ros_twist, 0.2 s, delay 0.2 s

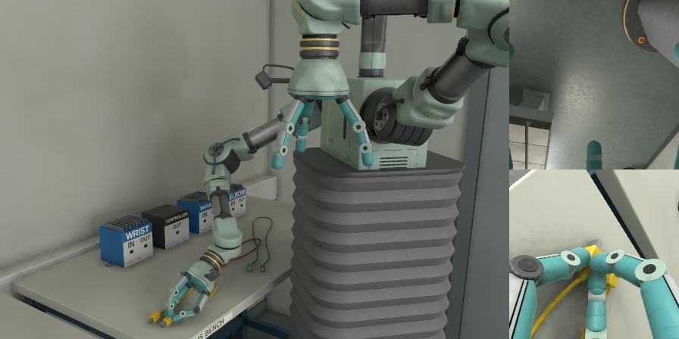R 531 51 22, 65 52 -55, 75 -51 41, 4, tips 0 -13 145, 3 2 142, -10 9 145. L 299 414 484, 0 0 -100, 0 -100 0, 142, tips 0 82 147, 71 -41 147, -71 -41 147. Base. Camera 537 1131 627, -19 -96 -22, -98 19 1

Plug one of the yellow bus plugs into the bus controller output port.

right_twist: {linear: {x: -0.003, y: -0.007, z: 0.029}, angular: {x: 0.00, y: 0.00, z: 0.00}}
right_gripper: {position: 0.007}
right_thumb: {thumb_x: 0.000, thumb_y: -0.022, thumb_z: 0.019}
right_index: {index_x: 0.025, index_y: 0.014, index_z: 0.028}
right_middle: {middle_x: -0.025, middle_y: 0.013, middle_z: 0.029}
left_twist: {linear: {x: 0.000, y: 0.000, z: 0.000}, angular: {x: 0.00, y: 0.00, z: 0.00}}
left_gripper: {position: 0.142}
left_thumb: {thumb_x: 0.000, thumb_y: 0.000, thumb_z: 0.000}
left_index: {index_x: 0.000, index_y: 0.000, index_z: 0.000}
left_middle: {middle_x: 0.000, middle_y: 0.000, middle_z: 0.000}
cmd_vel: {linear: {x: 0.000, y: 0.000}, angular: {z: 0.00}}
